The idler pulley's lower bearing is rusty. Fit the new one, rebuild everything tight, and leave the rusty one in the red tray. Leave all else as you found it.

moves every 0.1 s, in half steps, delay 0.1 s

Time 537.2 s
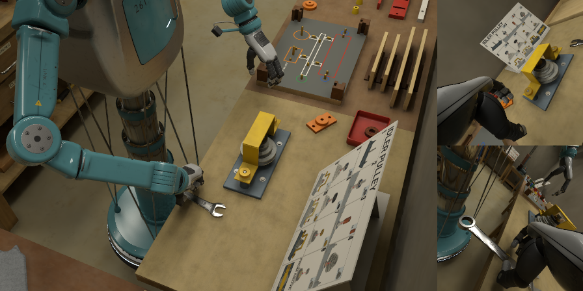C548 R467755440500600500555500584019t516523607i517570608m507544574e399666410 L519718516500600500428500569060t515490624i524416625m506416625e516659605

hold
R500500500
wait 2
R500502500
R500504498
R500504498
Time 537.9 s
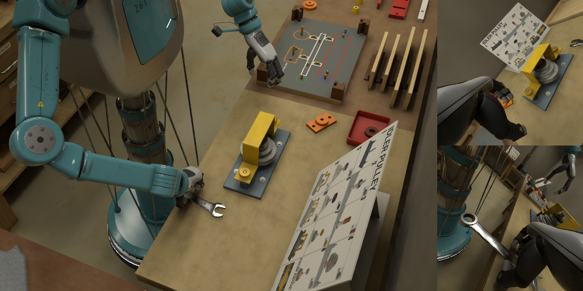C548 R467757440500600499555501584019t516523607i517570608m507544574e399667411 L519718516500600500428500569060t515490624i524416625m506416625e516659605

R500506500
R500506500
R500506498
R500508498
R500500500
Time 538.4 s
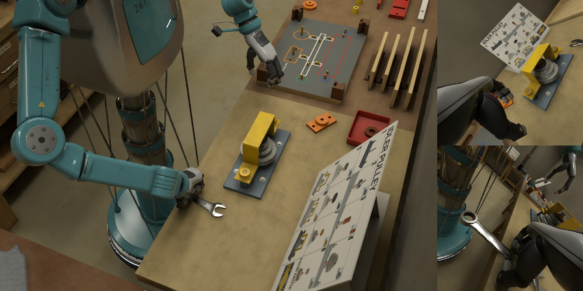C548 R467758440500600499555500584019t516523607i517570607m507544574e400668412 L519718516500600500428500569060t515490624i524416625m506416625e516659605

hold
Ri500501501
hold
R500500498
hold
Rt501505499i500495500
Rt501505500
Ri501495500
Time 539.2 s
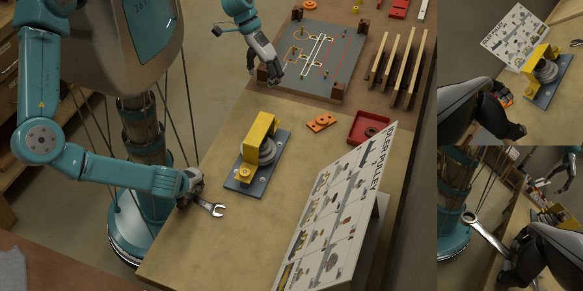C548 R467758440500600499555501584018t517524607i517570608m507544574e400668412 L519718516500600500428500569060t515490624i524416625m506416625e516659605

Rt500502500i500495500
Ri500495500
Rt500502500i500495500
Rt501503500i501495500
Rt500503500i500499500
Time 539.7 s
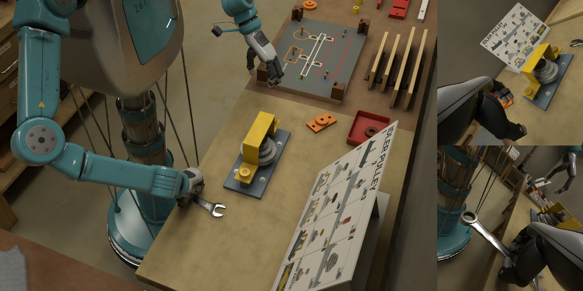C548 R467758440500600499555501584009t517529607i518561608m507544574e400668412 L519718516500600500428500569060t515490624i524416625m506416625e516659605

Rt500501499i500498499m500500499
R498502500t500502498i500497498m500500497
R500504500
R500502500t501504499i501495498m500500497
Rm500500497
Rm500500497
Rt500503498m500500497
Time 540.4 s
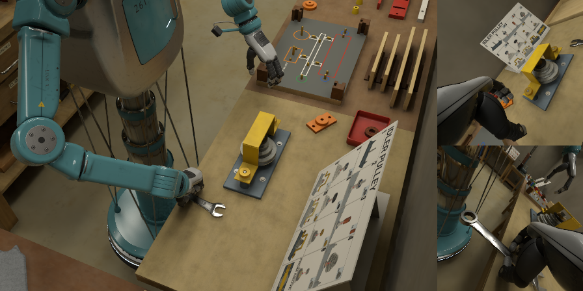C548 R467758440500600499555501584007t518530607i518561608m507544570e400668412 L519718516500600500428500569060t515490624i524416625m506416625e516659605

hold
hold
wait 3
R500494500
R498486500
R498476500
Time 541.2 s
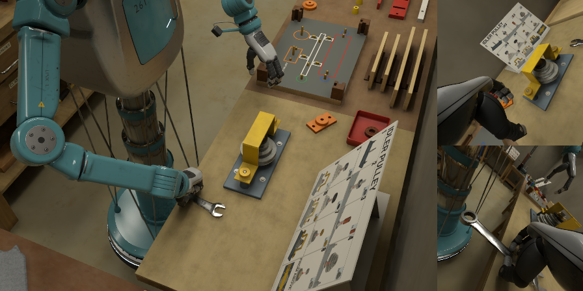C548 R467757440500600499555501584007t518531607i518561608m507544567e399668411 L519718516500600500428500569060t515490624i524416625m506416625e516659605

R500470500t499503498i501493496m500500498
R502466500
R502464500t499504498i501492496m500501498
R500468500
R498474500t500505498m500501498
